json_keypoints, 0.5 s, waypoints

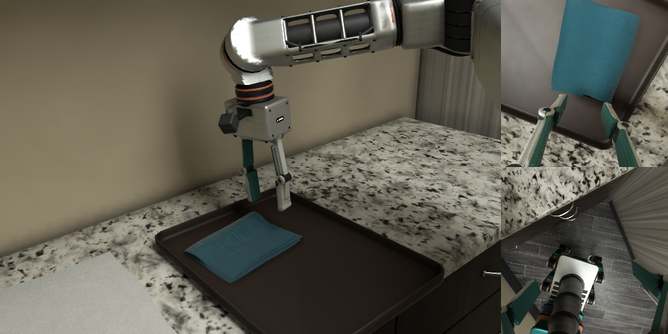R 418 29 1159, 0 0 -100, 51 -86 0, 144. L 433 626 990, 1 -8 -100, 58 82 -6, 60. Camera -339 528 1376, 91 15 -39, 14 -99 -5
{"right": {"points": [417.8, 28.9, 1278.7, 375.9, 99.4, 1158.7, 459.8, -41.4, 1158.6]}, "left": {"points": [432.5, 635.0, 1109.9, 456.4, 658.3, 987.9, 410.2, 593.0, 992.6]}}

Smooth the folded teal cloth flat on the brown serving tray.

{"right": {"points": [417.9, 28.5, 1278.6, 375.9, 99.1, 1158.7, 459.9, -41.7, 1158.6]}, "left": {"points": [434.2, 627.9, 1159.0, 471.1, 670.7, 1037.3, 401.9, 572.6, 1041.1]}}
